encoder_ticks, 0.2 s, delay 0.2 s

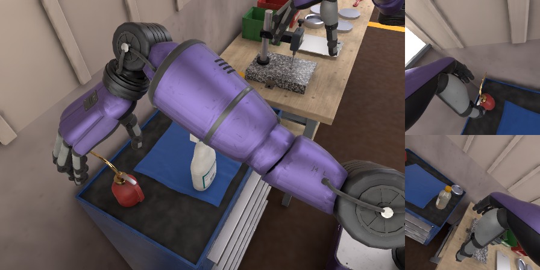R joints 70 14 -48 107 35 -115 57, 761 -74 255, 0 0 -100, 100 0 0, 168, tips 26 -18 216, 37 182 218, 7 183 219, -22 184 213, -49 181 180. L joints 81 26 -42 46 22 -87 55, 1075 595 226, 6 -6 -100, -64 -77 0, 119, tips 26 -9 218, 37 -154 220, 7 -154 220, -22 -155 213, -48 -158 190. Torso joints 555. Camera 603 854 784, 37 -56 -74, -87 -49 -6
2841,2209,1502,3263,2448,741,2696,168,26,-18,216,37,182,218,7,183,219,-22,184,213,-49,181,180,2972,2339,1569,2569,2301,1058,2675,119,26,-9,218,37,-154,220,7,-154,220,-22,-155,213,-48,-158,190,555

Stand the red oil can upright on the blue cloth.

2841,2209,1501,3262,2448,741,2696,168,26,-18,216,37,182,218,7,183,219,-22,184,213,-49,181,180,2964,2340,1571,2570,2300,1064,2678,119,26,-9,218,37,-154,220,7,-154,220,-22,-155,213,-48,-158,191,555
